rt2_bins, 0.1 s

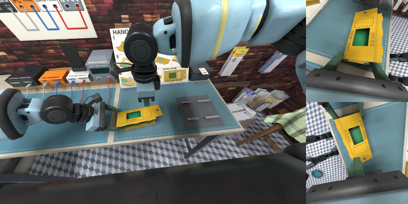R 428 -9 132, 0 0 -100, 100 1 0, 0. L 432 126 23, 16 -65 -74, -99 -13 -10, 81. Base. Head -6 52. Camera 190 -8 438, 61 -6 -79, -11 -99 0

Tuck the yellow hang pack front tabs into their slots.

0 128 128 128 128 128 128 255 132 128 128 128 128 123 84 128 128 128 128 128
